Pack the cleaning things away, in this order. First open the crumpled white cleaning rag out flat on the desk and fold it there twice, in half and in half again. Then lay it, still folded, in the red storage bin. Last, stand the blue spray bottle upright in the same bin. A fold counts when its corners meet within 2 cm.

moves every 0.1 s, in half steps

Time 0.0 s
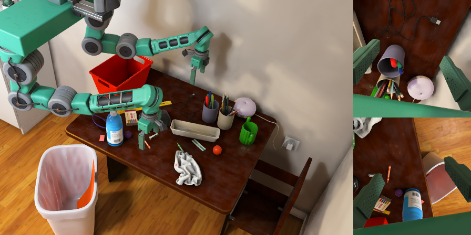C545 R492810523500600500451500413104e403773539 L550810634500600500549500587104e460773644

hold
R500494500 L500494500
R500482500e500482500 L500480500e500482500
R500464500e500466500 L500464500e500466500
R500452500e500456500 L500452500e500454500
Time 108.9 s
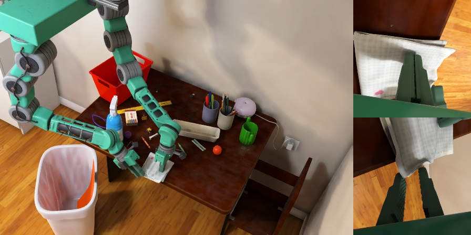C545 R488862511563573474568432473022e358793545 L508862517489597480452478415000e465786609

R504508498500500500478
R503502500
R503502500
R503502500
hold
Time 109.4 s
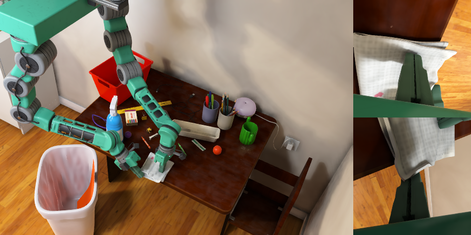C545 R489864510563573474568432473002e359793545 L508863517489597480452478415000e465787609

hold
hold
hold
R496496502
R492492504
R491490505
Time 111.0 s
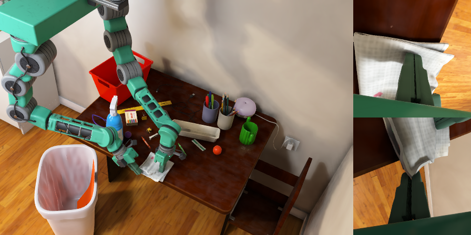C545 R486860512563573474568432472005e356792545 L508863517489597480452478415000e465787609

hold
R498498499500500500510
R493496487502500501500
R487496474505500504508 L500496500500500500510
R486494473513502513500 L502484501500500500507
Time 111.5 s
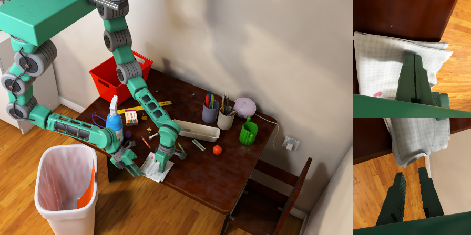C545 R483860509561576476569435470026e355791547 L507862517489597480452478415000e465787609

R487490482519506521511 L502470504500500500509
R490488487524506524500 L505464504
R489490491526506528509 L503464505500500500511
R489492494526506528500 L503470512503500500500
R490492497524504527506 L505470519507500498514
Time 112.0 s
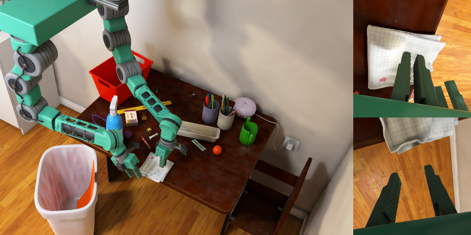C545 R480857506541591492579460454041e366793548 L508853519490598481452479415012e464787611

R490494500524500527500 L503474535511500496500
R493496502527498527504 L503476548513500493510
R495500506527498527500 L504482559517500491500
R497500508526496526500 L506484563520500491507
R496500505521496522500 L505488555519500492500
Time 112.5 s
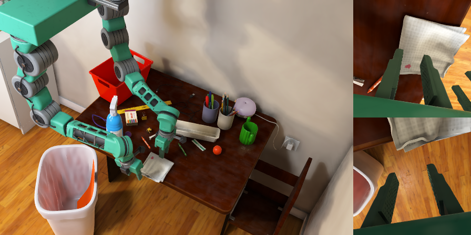C545 R479856508519597515586490450048e381795542 L510848533497600495451494413029e461788616

R499498504516498515500 L502490540515500494500
R498500503510500510500 L500496523508500496500
R499500502505500504503
hold
L500500500
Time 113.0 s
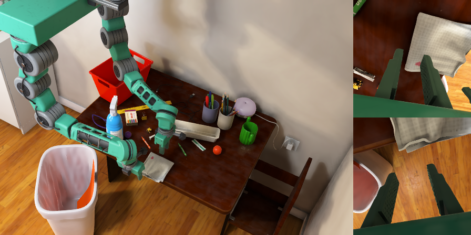C545 R479856508514597521587498450048e386795539 L510847537500600500451499413029e459788617

hold
hold
hold
R496484492496496502500 L498506499498500499500
R492464481492494504496 L498514499496500499500
R491442470488492506500 L497522498494500498500
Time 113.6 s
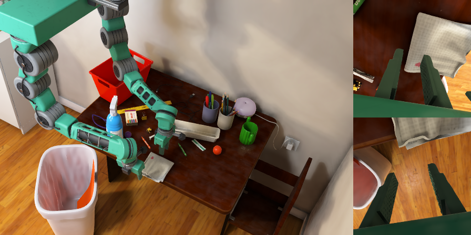C545 R478854507513597519588498452051e387794539 L510847537500600499451499413029e459789618

R489430466485490509494 L497526498490498497500
R490424461484488510500 L495528496490498497500
R490424464484488510495 L497530498492500497500
R492432468488490508500 L498530496494500498500
R496440473491492505500 L498528499
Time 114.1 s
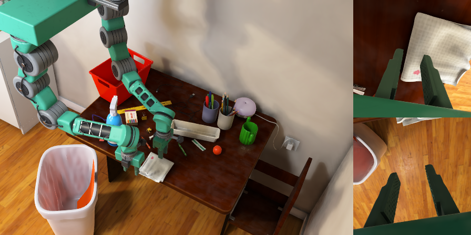C545 R475834497504600506592499461043e391791537 L509855536503600491452494413029e457791622

R497448478491492505500 L499530502
R499452482492492507500 L500528500
R500458484493494505500 L500524500
R500466487496496502497 L500518500500500500493
R498484493 L500510500
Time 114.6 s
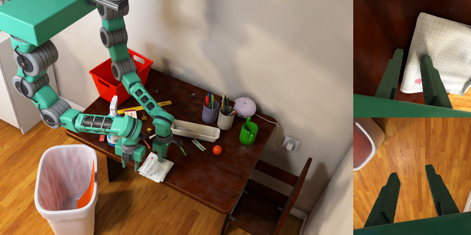C545 R475822492500600500594500467043e395787535 L509862536502600491452493413029e457792622

R500494497 L500506500500500500485
R500500500499500502500 L500508500
L500508500500500500471
L499508502
L499508504
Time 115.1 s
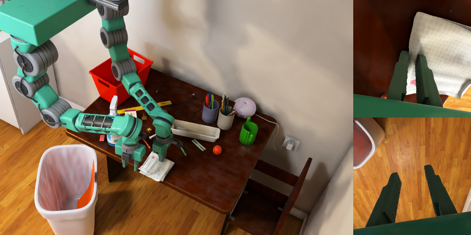C545 R475821492500600499594500467040e395787534 L509863536502600491452493413013e457792622

hold
L499506502
hold
hold
L495486496
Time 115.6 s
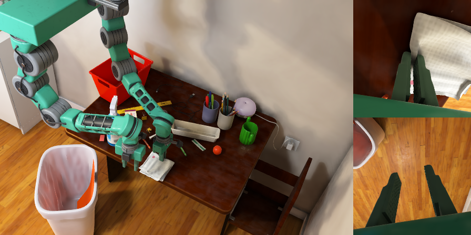C545 R475821492500600499594500467040e395787534 L509863536502600491452493413007e457792622

L490462490501498498500
L490436484500492497500
L491420483501484498500
L491410485502472497500
L493402487502462497500
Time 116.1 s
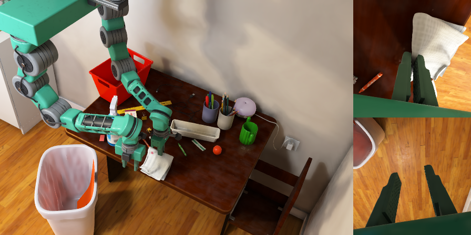C545 R475821492500600499594500467040e395787534 L507849533505600491459494409006e456790620

L497398495501452498500
L503398505501446498500
L516408531500438500500
L526420554498432503500
L535430571496428505500
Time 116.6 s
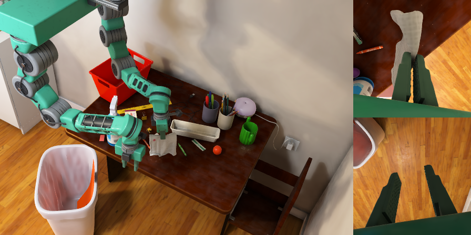C545 R475821492500600499594500467040e395787534 L509822538510599494513493401006e457787619

L540434578495426503500
L542438579495426503500
L540438581493426505500
L542438579493428505500
L542438579495428503500
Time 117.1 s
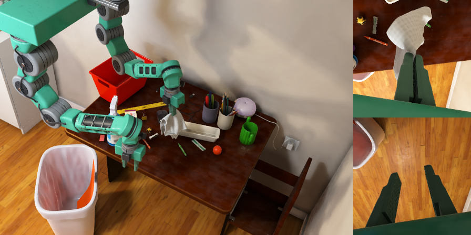C545 R475821492500600499594500467040e395787534 L519805558510599494572489431002e458784626

L542442579495424503500
L540446578493422505500
L537456576493422505500
L535464569492424504500
L533472565493424502500
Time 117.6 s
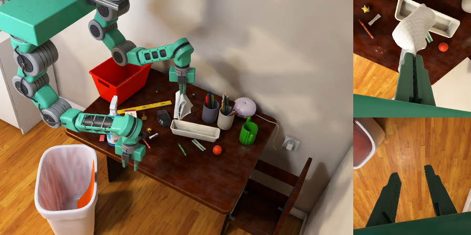C545 R475821492500600499594500467040e395787534 L528792576510599494599490487002e457775632

Re500502500 L531476563492424501500e488464521
L531478561492426501500
L529478559490426503500
L525482548493438502500
L520484536494452501500
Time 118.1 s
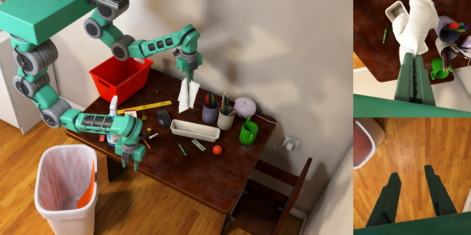C545 R475821492500600499594500467040e395787534 L537786593512599493582494557002e457770635

L511492522497474500500
L504498508
hold
hold
hold
